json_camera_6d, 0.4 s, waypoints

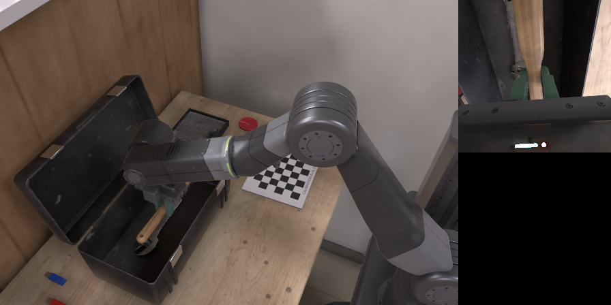R -155 135 1032, 0 70 72, 90 31 -30, 19. Camera 1866, -1 -69 -72
{"arm": {"position": [-0.155, 0.135, 1.032], "rotation": [0.430, -0.649, 0.627, 0.903, 0.306, -0.302], "gripper": 0.019}}

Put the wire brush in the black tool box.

{"arm": {"position": [-0.154, 0.164, 1.063], "rotation": [0.431, -0.650, 0.626, 0.902, 0.308, -0.302], "gripper": 0.000}}
